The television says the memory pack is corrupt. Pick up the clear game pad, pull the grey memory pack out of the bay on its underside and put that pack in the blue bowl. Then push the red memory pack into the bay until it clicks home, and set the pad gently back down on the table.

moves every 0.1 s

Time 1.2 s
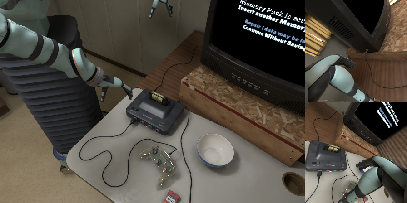C547 R466633381500600500598500521080t513490603i518589604m503589605e404534345 L509609496500600500402500479080t513510603i518411604m503411605e440540546

R498498501 L499498501
R502497498499500499500 L499498501
R516491490496501495500
R538480476490504490500e497509497
R557467459485508485500e497516496
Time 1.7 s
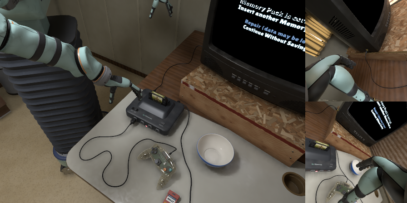C547 R479627372510599490598492517080t513490603i518589604m503589605e404536344 L509609496500600500402500479080t513510603i518411604m503411605e440540546

R569452441481513483500e497520495
R568437426479518485500e501528496
R554430417482522492500e501535496
R531434415489522500500e507539498
R508449424501518509500e512541503
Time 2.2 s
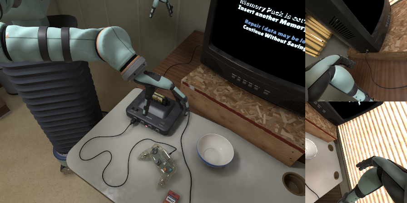C547 R507594329512591459597482487080t513490603i518589604m503590605e405550343 L509609496500600500402500479080t513510603i518411604m503411605e440539546

R491471442513508514500e517543507
R484490468523493514500e522538511
R484508494530478509500e527534513 L498500501
R491513515531468500500e528527516
R497513529529463490500e529522518
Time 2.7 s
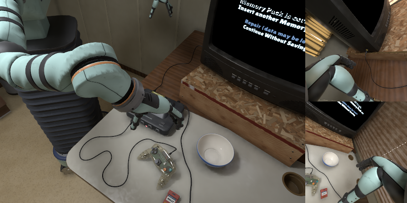C547 R501594322502600508598496517080t513490603i518589604m503590605e416569348 L509608496500600500402500479080t513510603i518411604m503411605e440540546

R502511535525464482500e527518520
R504508535520470478500e524514517
R504504530514478480500
R503501520509487486500
R500499510504494493500
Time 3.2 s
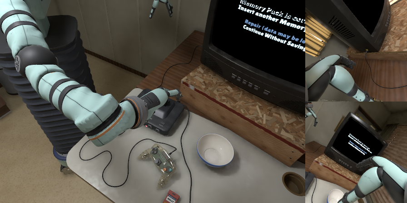C547 R505598338523588541576457550080t513490603i518589604m503590605e426576356 L509609496500600500402500479080t513510603i518411604m503411605e440539546

hold
hold
hold
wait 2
R497497503
R496496503
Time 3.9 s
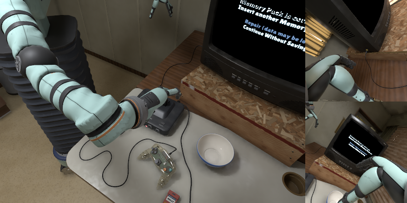C547 R504597338523588541575457550080t513490603i518589604m503590605e426577356 L509609496500600500402500479080t513510603i518411604m503411605e440539546

hold
hold
hold
hold
R499499501
R498501501e503502501 L498498501e500502499
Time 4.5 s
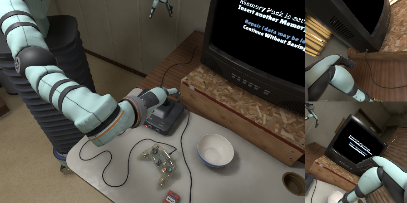C547 R504597338523588541575457550080t513490603i518589604m503590605e426577356 L509609496500600500402500479080t513510603i518411604m503411605e440539546

R498503502e502505500 Le500503500
R498504502e501506500 Le500504500
R498504501e502506500 L499497501e500503499
R498507501e502508500 Le500504500
R498508502e502510500 Le500505500
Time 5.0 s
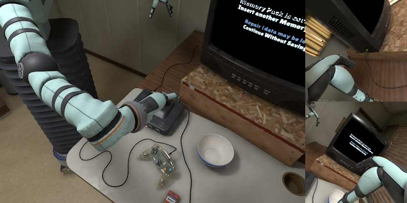C547 R504602338523588541575457550080t513490603i518589604m503590605e426581356 L509609496500600500402500479080t513510603i518411604m503411605e440541547

R499509502e502511500 Le500505500
R499510501e502512499 Le500506501
R498512501e501514499 L498498501e500507501
R498512501e501516500 Le500506501
R498513501e502517500 Le501507501
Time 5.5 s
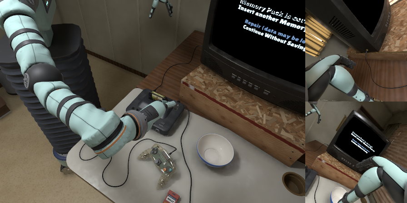C547 R504610338523588541575457550080t513490603i518589604m503590605e426589356 L509609496500600500402500479080t513510603i518411604m503411605e440544548

R498516502e502518500 Le501508501
R498516502e501518500 L499497501e501508501
R498516501e502518500 Le501508501
R499518501e502519500 Le501509501
R499519501e502520499 L498497501e501509501
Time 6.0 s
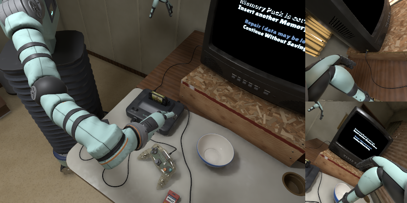C547 R504621338523588541575457550080t513490603i518589604m503590605e426600355 L509608496500600500402500479080t513510603i518411604m503411605e440548550

R498519501e502522499 Le501510501
R498519501e501522500 Le501510501
R499519502e502521500 Le501509501
R499517502e502520499 Le502510500
R498517501e501521499 Le502511500
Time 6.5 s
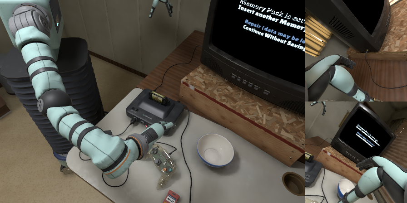C547 R504632338523588541575457550080t513490603i518589604m503590605e425613355 L509608496500600500402500479080t513510603i518411604m503411605e441553551

R498518501e502522499 Le502511500
R498519501e502522499 Le502511500
R498518501e502521499 Le502511500
R499517501e502520499 Le502511500
R499518501e502521499 Le503512500
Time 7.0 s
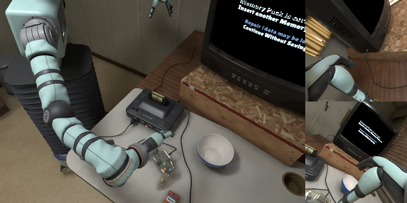C547 R504644338523588541575457550080t513490603i518589604m503590605e425625354 L509608496500600500402500479080t513510603i518411604m503411605e441558553

R498519502e502522499 Le503512500
R498516502e502520499 Le503511500
R498515501500500501500e502518499 Le503511499
R499516501e502519499 Le503512499
R499518501e502522499 Le503513499
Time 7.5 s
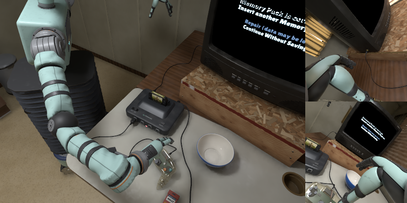C547 R504654338522588541575458550080t513490603i518589604m503590605e425637353 L509608496500600500402500479080t513510603i518411604m503411605e442564553

R499518501e501523499 Le503514499
R499517501e501523498 Le504515499
R498516501e501522498 Le504516499
R498515501e501522499 Le504515498
R498514501e502520499 L498499501e504514498
